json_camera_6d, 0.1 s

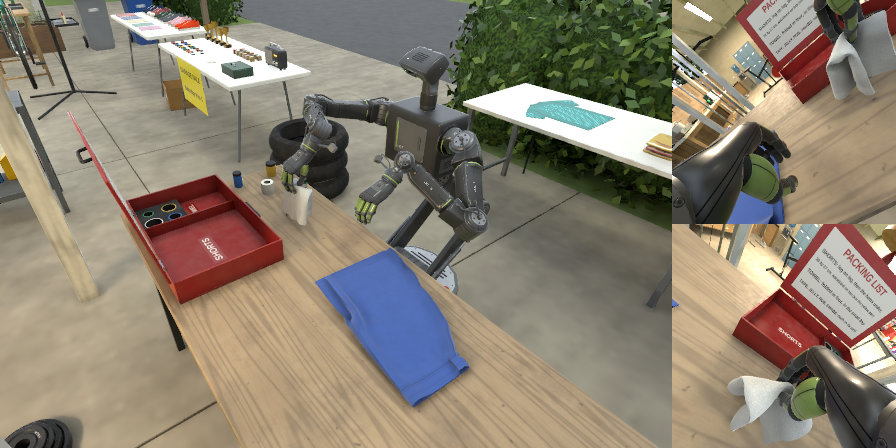R -139 -124 1444, -5 83 55, -81 29 -51, 4, tips 9 41 122, 21 58 125, 5 62 126, -12 56 123, -27 55 109. L 99 -24 1389, -17 87 47, 79 -16 59, 26, tips 15 -26 125, 21 -67 126, 5 -68 125, -13 -68 122, -28 -70 109. Base. Camera 890, 0 -81 -58
{"right": {"position": [-0.139, -0.124, 1.444], "rotation": [0.587, 0.474, -0.657, -0.808, 0.291, -0.512], "gripper": 0.004, "thumb": [0.009, 0.041, 0.122], "index": [0.021, 0.058, 0.125], "middle": [0.005, 0.062, 0.126], "ring": [-0.012, 0.056, 0.123], "little": [-0.027, 0.055, 0.109]}, "left": {"position": [0.099, -0.024, 1.389], "rotation": [-0.588, -0.473, 0.656, 0.791, -0.163, 0.590], "gripper": 0.026, "thumb": [0.015, -0.026, 0.125], "index": [0.021, -0.067, 0.126], "middle": [0.005, -0.068, 0.125], "ring": [-0.013, -0.068, 0.122], "little": [-0.028, -0.070, 0.109]}, "base": [0.000, 0.000, 0.000]}

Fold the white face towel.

{"right": {"position": [-0.123, -0.134, 1.457], "rotation": [0.587, 0.473, -0.658, -0.810, 0.343, -0.476], "gripper": 0.000, "thumb": [0.018, 0.063, 0.112], "index": [0.020, 0.045, 0.119], "middle": [0.005, 0.051, 0.122], "ring": [-0.012, 0.054, 0.122], "little": [-0.027, 0.055, 0.109]}, "left": {"position": [0.099, -0.024, 1.389], "rotation": [-0.588, -0.472, 0.657, 0.791, -0.163, 0.590], "gripper": 0.026, "thumb": [0.015, -0.026, 0.125], "index": [0.021, -0.067, 0.126], "middle": [0.004, -0.067, 0.125], "ring": [-0.013, -0.068, 0.122], "little": [-0.028, -0.070, 0.109]}, "base": [0.000, 0.000, 0.000]}
